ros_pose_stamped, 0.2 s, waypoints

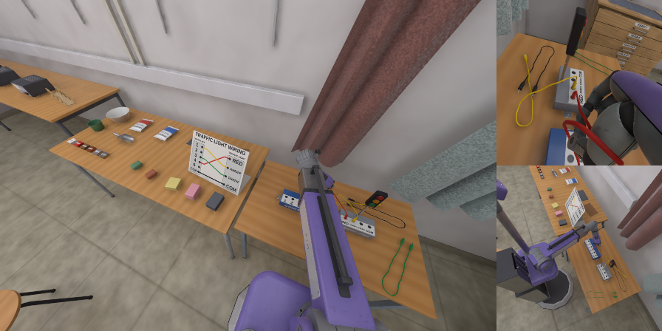R 631 34 216, 31 -11 -94, -34 -94 0, 0, tips 18 41 104, 20 53 103, 7 33 73, -8 29 66, -17 31 58. Base. Head 23 49. Camera 29 201 926, 61 26 -75, 39 -92 0
pose: {position: {x: 0.6310, y: 0.0343, z: 0.2162}, orientation: {x: 0.970, y: -0.172, z: 0.166, w: 0.028}}
gripper: {position: 0.0000}
thumb: {thumb_x: 0.0177, thumb_y: 0.0412, thumb_z: 0.1037}
index: {index_x: 0.0196, index_y: 0.0527, index_z: 0.1033}
middle: {middle_x: 0.0069, middle_y: 0.0328, middle_z: 0.0729}
ring: {ring_x: -0.0083, ring_y: 0.0291, ring_z: 0.0660}
little: {little_x: -0.0171, little_y: 0.0313, little_z: 0.0583}
base: {forward: 0.0000, left: 0.0000, turn_left: 0.000}
head: {pan: 0.401, tilt: 0.849}

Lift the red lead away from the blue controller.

pose: {position: {x: 0.6528, y: 0.0391, z: 0.2369}, orientation: {x: 0.970, y: -0.170, z: 0.170, w: 0.030}}
thumb: {thumb_x: 0.0180, thumb_y: 0.0440, thumb_z: 0.1016}
index: {index_x: 0.0208, index_y: 0.0470, index_z: 0.0992}
middle: {middle_x: 0.0068, middle_y: 0.0321, middle_z: 0.0730}
ring: {ring_x: -0.0077, ring_y: 0.0285, ring_z: 0.0657}
little: {little_x: -0.0165, little_y: 0.0313, little_z: 0.0590}
base: {forward: 0.0002, left: 0.0001, turn_left: 0.000}
head: {pan: 0.399, tilt: 0.849}
